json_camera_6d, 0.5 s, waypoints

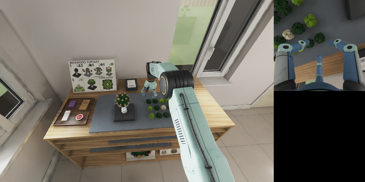R 103 31 905, 0 75 67, -60 -53 60, 57, tips 0 -40 146, 30 18 145, -30 18 145. Base. Head -20 42. Camera 1526, 0 -74 -67
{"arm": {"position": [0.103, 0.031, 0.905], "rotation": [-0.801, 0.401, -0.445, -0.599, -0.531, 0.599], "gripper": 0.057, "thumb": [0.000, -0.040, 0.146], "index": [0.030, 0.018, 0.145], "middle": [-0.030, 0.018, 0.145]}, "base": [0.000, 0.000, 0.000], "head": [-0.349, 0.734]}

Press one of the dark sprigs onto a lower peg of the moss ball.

{"arm": {"position": [0.102, 0.049, 0.925], "rotation": [-0.819, 0.386, -0.425, -0.574, -0.550, 0.607], "gripper": 0.070, "thumb": [0.000, -0.043, 0.147], "index": [0.036, 0.021, 0.146], "middle": [-0.037, 0.021, 0.146]}, "base": [0.000, 0.000, 0.000], "head": [-0.346, 0.735]}
